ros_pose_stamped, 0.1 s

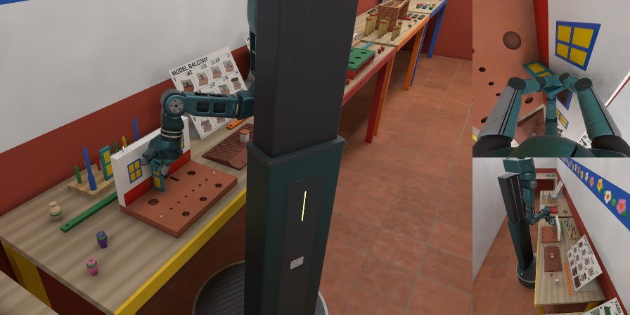R 201 279 126, 55 19 -81, 83 -11 54, 4, tips 0 -6 149, 6 3 150, -15 9 153. Base. Camera -789 553 774, 74 -42 -53, -49 -87 0
pose: {position: {x: 0.2012, y: 0.2785, z: 0.1257}, orientation: {x: 0.691, y: 0.654, z: 0.281, w: 0.127}}
gripper: {position: 0.0038}
thumb: {thumb_x: 0.0000, thumb_y: -0.0065, thumb_z: 0.1487}
index: {index_x: 0.0060, index_y: 0.0035, index_z: 0.1496}
middle: {middle_x: -0.0149, middle_y: 0.0086, middle_z: 0.1525}
base: {forward: 0.0000, left: 0.0000, turn_left: 0.000}

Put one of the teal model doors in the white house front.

pose: {position: {x: 0.2013, y: 0.2786, z: 0.1279}, orientation: {x: 0.691, y: 0.653, z: 0.281, w: 0.127}}
gripper: {position: 0.0032}
thumb: {thumb_x: 0.0000, thumb_y: 0.0052, thumb_z: 0.1422}
index: {index_x: -0.0114, index_y: -0.0062, index_z: 0.1370}
middle: {middle_x: 0.0101, middle_y: -0.0064, middle_z: 0.1358}
